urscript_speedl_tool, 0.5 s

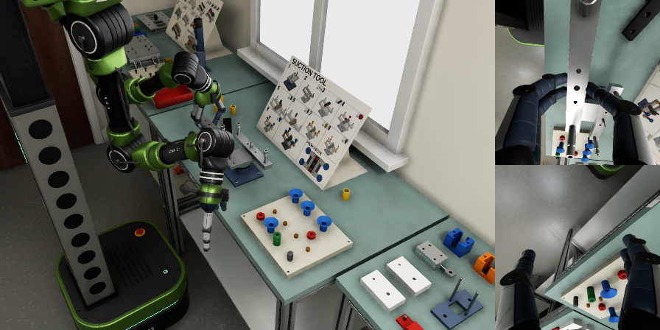R -97 886 832, 0 100 0, 19 0 98, 126, tips 0 -75 146, 12 74 147, -12 74 147. L -130 824 1229, -1 100 0, 83 1 56, 22, tips 0 19 144, 12 -20 146, -12 -20 146. Base. Camera 970, 0 63 78, 100 1 0

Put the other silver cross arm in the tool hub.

speedl(in_tool([0.000, 0.000, 0.000, 0.00, 0.00, 0.00]), a=5) # right
rq_move(0) # right
set_thumb([0.000, 0.000, 0.000]) # right
set_index([0.000, 0.000, 0.000]) # right
set_middle([0.000, 0.000, 0.000]) # right
speedl(in_tool([-0.184, 0.007, 0.010, 0.00, 0.00, 0.11]), a=5) # left
rq_move(240) # left
set_thumb([0.000, 0.000, 0.000]) # left
set_index([0.000, 0.000, 0.000]) # left
set_middle([0.000, 0.000, 0.000]) # left
set_base([0.000, 0.000, 0.000])
